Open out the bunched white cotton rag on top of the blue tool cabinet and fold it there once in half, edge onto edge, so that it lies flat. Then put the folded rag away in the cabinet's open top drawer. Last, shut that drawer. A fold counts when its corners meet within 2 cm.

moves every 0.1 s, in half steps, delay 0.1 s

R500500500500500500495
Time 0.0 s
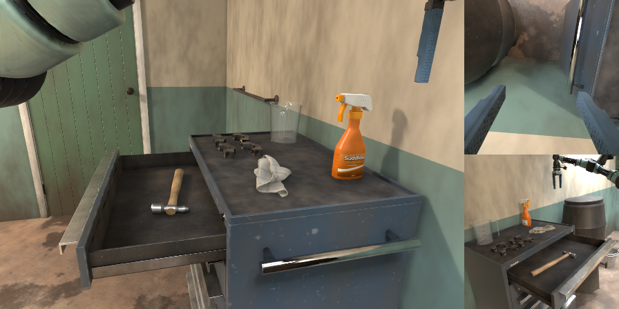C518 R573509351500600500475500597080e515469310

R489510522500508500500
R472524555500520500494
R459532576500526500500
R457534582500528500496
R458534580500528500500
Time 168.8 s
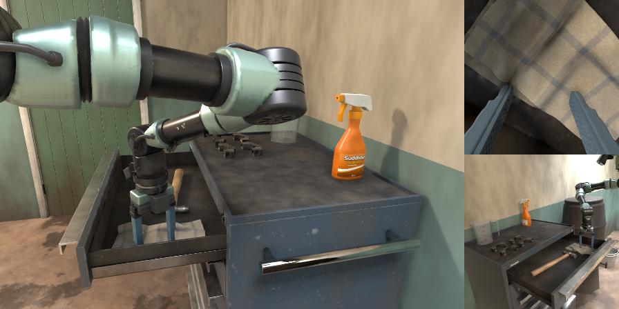C518 R460603390500600500574500567063e512511344

R503504503500500500509
R503504503
R505504504501500498505
R507504505501500498500
R507504505
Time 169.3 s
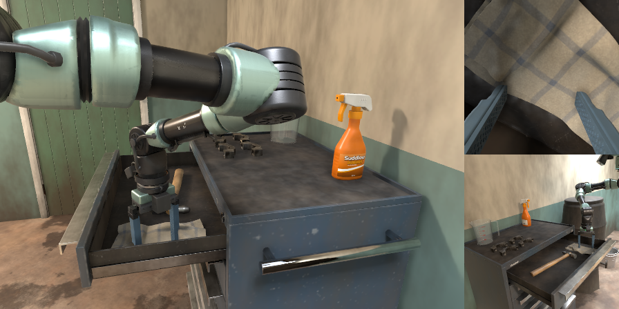C518 R460603390500600500574500567077e512511344

R507504505
hold
hold
hold
hold
R504476501
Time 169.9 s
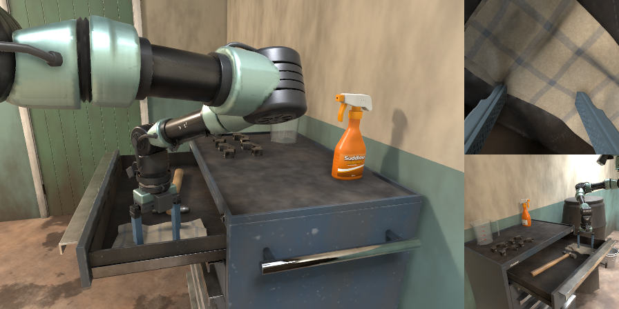C518 R461603391500600500574500567077e512511344

R502450501
R494438504
R488436508500502500492
R481436516500512500500
R471438523498524499486
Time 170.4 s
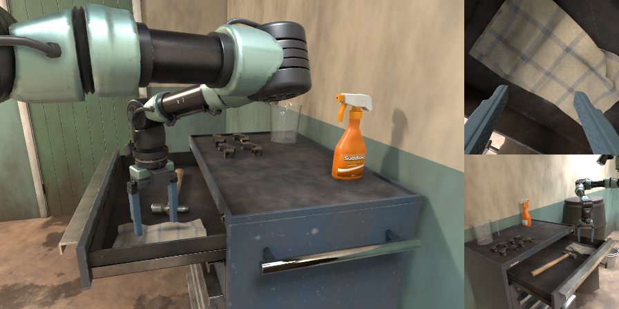C518 R459589392501600501575499566069e513504344

R464438531498530499500
R456440534499530502490
R456438536499532502500
R455438538500532500491
R452440539500532500500
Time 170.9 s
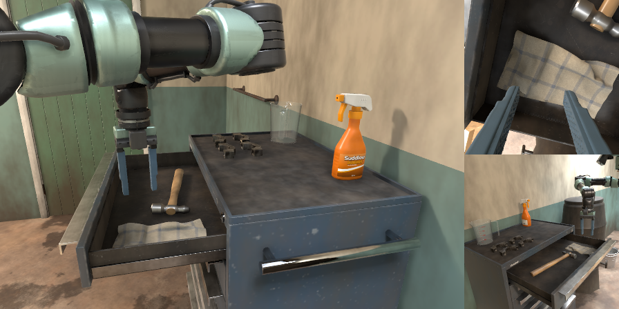C518 R449571402500600500591500541043e507497353

R454444534499530502500
R473464519500518500500
hold
hold
R502502501
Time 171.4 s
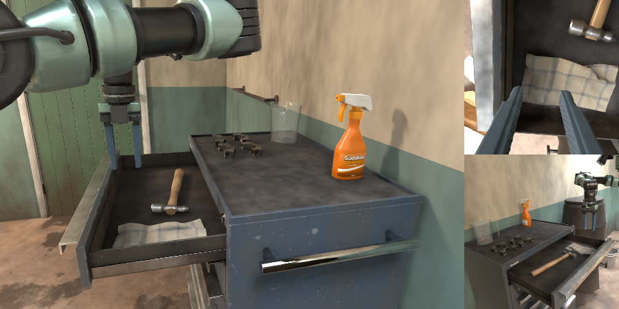C518 R441562408500600500597500525040e499491361

R494502504500500500491
R463506513
R429512521500500500484
R414514526
R412512527502500501490
